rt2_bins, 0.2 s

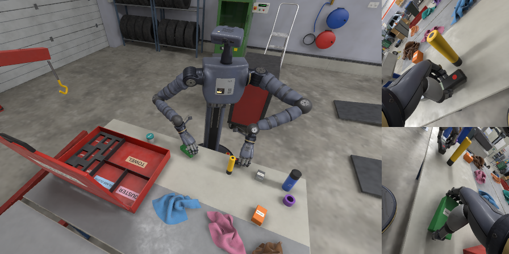R 348 -231 42, 0 0 -100, 71 70 0, 96, tips 16 -16 121, 21 106 122, 4 104 125, -12 103 122, -27 97 106. L 475 93 54, 0 0 -100, -91 40 0, 31, tips 16 -23 124, 20 -69 125, 4 -69 125, -13 -68 122, -27 -66 109. Base. Camera 1170 -247 982, -74 2 -67, 2 100 1

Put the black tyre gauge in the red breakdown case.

0 130 128 139 128 128 130 15 128 128 128 128 128 128 128 128 128 128 128 128 128 128 128 126 132 152 128 128 128 212 128 128 128 128 128 128 128 128 128 128 128 128 128 128 128 128 128 128
